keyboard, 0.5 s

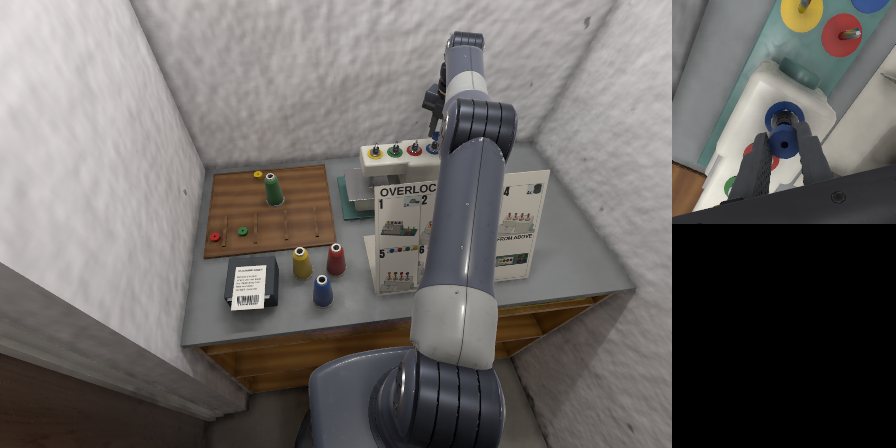R 277 581 721, 0 100 0, 80 0 -59, 25. Base. Head -7 54. Camera 818, 0 81 59, 100 0 0

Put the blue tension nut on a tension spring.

> f6 x25
